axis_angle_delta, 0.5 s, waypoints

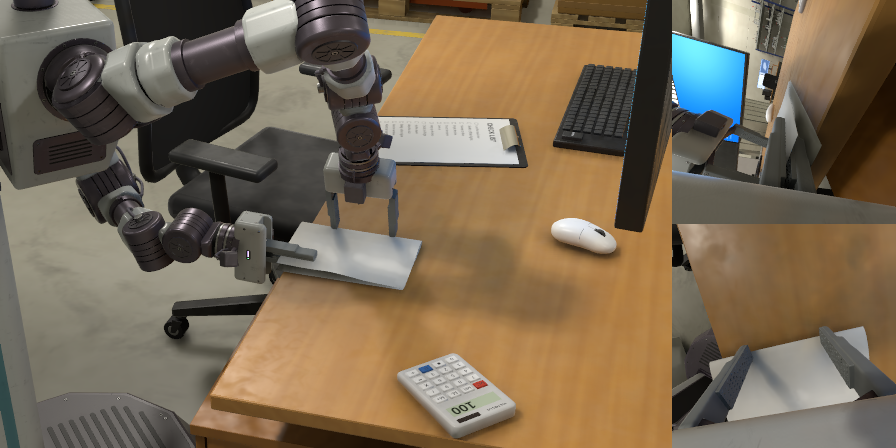R 493 -240 22, 20 20 -96, 71 -71 0, 90. L 379 -291 14, 70 -71 -5, -3 3 -100, 2. Camera -318 -1574 913, 43 76 -50, 87 -49 0

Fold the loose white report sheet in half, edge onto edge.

right position: 0.2 0.2 -1.2; rotation: 0.56 0.83 0.07 0.3; gripper: 9.0
left position: 0.0 0.0 -0.2; rotation: 0.92 -0.38 -0.01 0.2; gripper: 0.0
